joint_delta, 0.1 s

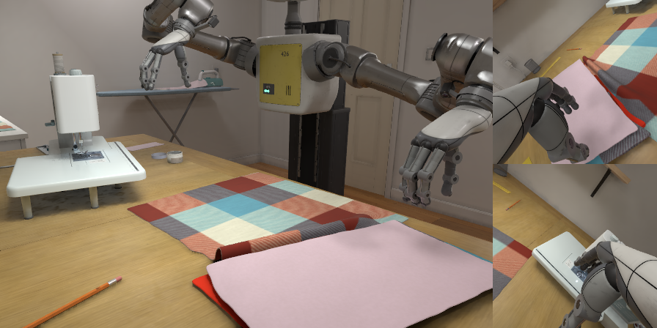R joints 100 31 -66 87 -113 91 -105, 619 78 270, 0 0 -100, 100 0 0, 104, tips 9 -10 133, 25 112 135, 7 113 135, -11 113 131. L joints 9 72 21 75 83 -80 -31, 511 756 115, 1 -1 -100, -97 24 -1, 64, tips 12 -11 134, 25 -91 136, 6 -91 135, -11 -92 131. Torso joints 605. Camera 1134 1018 324, -62 -74 -26, -77 64 0

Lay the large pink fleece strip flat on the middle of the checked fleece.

R500500500501500500500500 L524479471440487526443501t500501500i500500500m500499500r500500500
